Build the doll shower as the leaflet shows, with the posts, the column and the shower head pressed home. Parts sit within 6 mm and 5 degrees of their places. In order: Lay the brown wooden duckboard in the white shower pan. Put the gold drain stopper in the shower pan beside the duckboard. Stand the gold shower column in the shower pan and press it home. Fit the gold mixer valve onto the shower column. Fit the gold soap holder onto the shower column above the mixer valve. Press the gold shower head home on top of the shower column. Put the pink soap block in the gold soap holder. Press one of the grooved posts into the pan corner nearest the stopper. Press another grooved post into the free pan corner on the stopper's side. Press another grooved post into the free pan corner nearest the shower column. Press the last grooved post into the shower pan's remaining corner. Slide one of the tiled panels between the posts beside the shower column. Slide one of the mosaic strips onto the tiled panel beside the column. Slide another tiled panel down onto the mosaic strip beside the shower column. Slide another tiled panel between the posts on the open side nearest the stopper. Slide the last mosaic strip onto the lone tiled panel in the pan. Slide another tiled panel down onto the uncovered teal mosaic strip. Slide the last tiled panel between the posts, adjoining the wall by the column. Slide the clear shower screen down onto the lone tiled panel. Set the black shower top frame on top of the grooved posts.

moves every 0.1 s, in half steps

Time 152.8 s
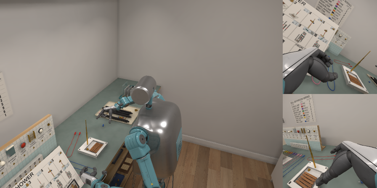C527 R440737587471567431405488528065t515492624i515601625m506543574e535713657 L437755479496526596600500505031t515477625i521430625m504430625e535751436

R522496513523468500500t500504501i500496501m500500499
R522496513525468500500t500502500i500499500m499500500
R522496513525470500500t500504501i499500500m500500499
R522496513523470500500t500501500i500504499m500500501
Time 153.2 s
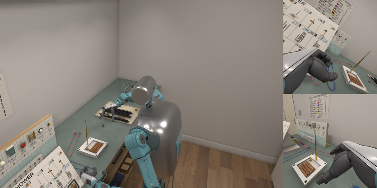C527 R446737591487579441401485501059t516495625i515596627m506543574e537705659 L437755479496526596600500505031t515477625i521430625m504430625e535751436

R522498513523468500500t500501500i500504499m501500500
R522496513525468502500t500505501i500498501m500500498
R521496511525468502500t500501499i500499499m500501500
R521496511523468500500t500502500i500499500m499500500
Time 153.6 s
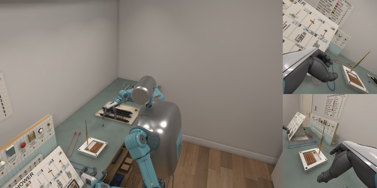C527 R451737594499589454404486476056t516498625i515596626m506544573e537702659 L437755479496526596600500505031t515477625i521430625m504430625e535751436

R523496510523468500500t500498499i500503499m500500501e492484502
R522496513525468500500t500499500i500501500
R522498513525468500500t500504501i500495501m500500499
R521498511523470500500t499502500i500499500m500500501
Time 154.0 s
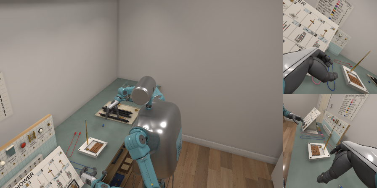C527 R455736597507595469411491455057t516498625i515597626m506544574e535699660 L437755479496526596600500505031t515477625i521430625m504430625e535751436

R521498511521470503500t499502500i500497500
R521500511519468503500t500501499i500499499m500500501
R518502512516466506500i500498499
R513504511513466509500t500501500i500499500m500500499
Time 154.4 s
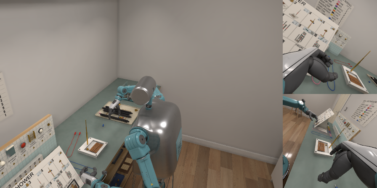C527 R460736600509598485425497434053t515501624i515593626m506544575e534698660 L437755479496526596600500505031t515477625i521430625m504430625e535751436

R509506510509466510500t500508501i500494501m500500498
R506508509507464511500t500501500i500499500m500500499
R506510509505464511500t500504500i500496500
R507510511504464514500t500498499i500502499m500500501
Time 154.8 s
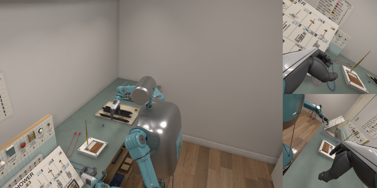C527 R462738602503600492447495415047t515504625i515590626m506544573e534699660 L437755479496526596600500505031t515477625i521430625m504430625e535751436

R507508511504464514500t500501500i500499500
R505508511504464514500t500499500i500501500
R504510509504464514500t500499500
R506510509503464512500t499500500e496500499
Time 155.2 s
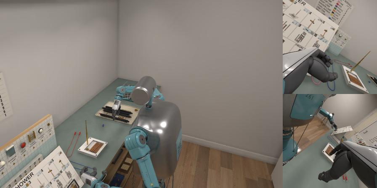C527 R462740605494600494472493404048t516504625i515591626m506544574e534701659 L437755479496526596600500505031t515477625i521430625m504430625e535751436

R507510511503464512500t500505500i500496500m500500499
R507510511504464514500t500501500i500499500m500500501
R507510511504464514500t500502500i500498500m500500499
R507510511504464514500t500498500m500500501
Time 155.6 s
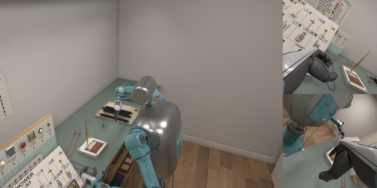C527 R463742607487599494496493400045t515506625i515589626m506544574e533702659 L437755479496526596600500505031t515477625i521430625m504430625e535751436

R505510511504462514500t500499500
R505510511504462514500i500501500
R504510509504464514500t500504500i500497500m500500499
R506510509503466512500t499500500i500499500m500500499
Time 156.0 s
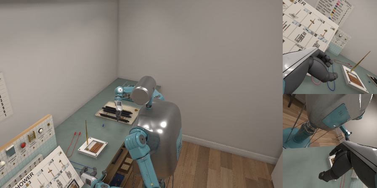C527 R464744609479597491524497403045t515506625i515589626m506544575e531703658 L437755479496526596600500505031t515477625i521430625m504430625e535751436

R504510509499466513500t500503500i500497500
R504512507495464514500t500499500i500501500
R503514505493466514500t500499500m500500501
R503512503491466515500
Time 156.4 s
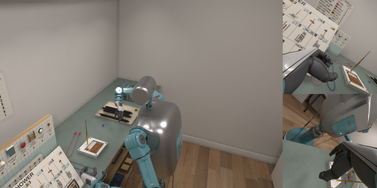C527 R465747610472594481551498414044t515506625i515588626m506544574e530705658 L437755479496526596600500505031t515477625i521430625m504430625e535751436

R501514504489466515500e493504496
R499514504489466515500
R501514504489466513500
R501514502489466513500t500499500i500501500
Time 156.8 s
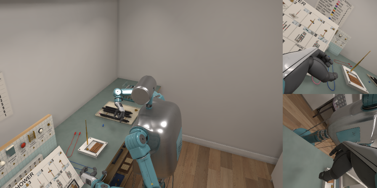C527 R465749610469588465571498430044t515506625i515588626m506544575e528707657 L437755479496526596600500505031t515477625i521430625m504430625e535750436

R499512502491470513500t500503500i500497500m500500499
R499510502492474510500t500500499i500499500
R501508502494482508500t500504500i500496500
R501506502497490505500t500499500i500501500
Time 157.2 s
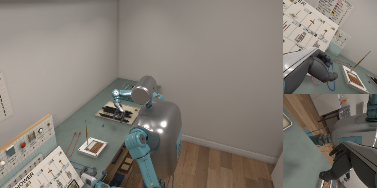C527 R465751610469584455582500443041t515508624i515586626m506544574e526709656 L437755479496526596600500505031t515477625i521430625m504430625e535750436

R500502500499494502500m500500501
hold
hold
hold
B500498501
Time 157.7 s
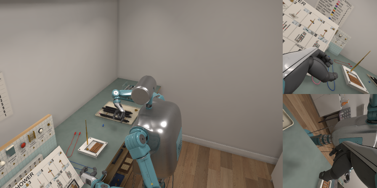C527 R465751610470584454583500444043t515507625i515587626m506544575e525710655 L437755479496526596600500505031t515477625i521430625m504430625e535750436

B500490506
B501480512
B502469517
B503460522
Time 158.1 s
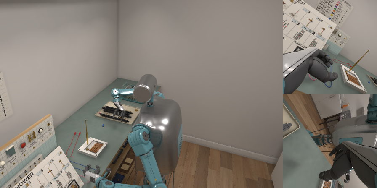C527 R464751615471584454585500447043t515507625i515587626m506544575e523710663 L440755483492526596600500508031t515477625i521430625m504430625e540750444

B503452527
B504446531
B504441534
B505438537
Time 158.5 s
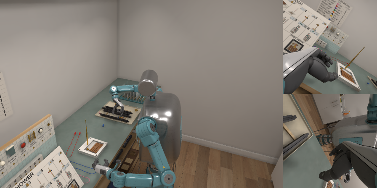C527 R461751633476584451590500457043t515507625i515587626m506544575e516710683 L452755499482526595598500519031t515477625i521430625m504430625e553750467

B505436538
B505435537
B505437536
B504441535
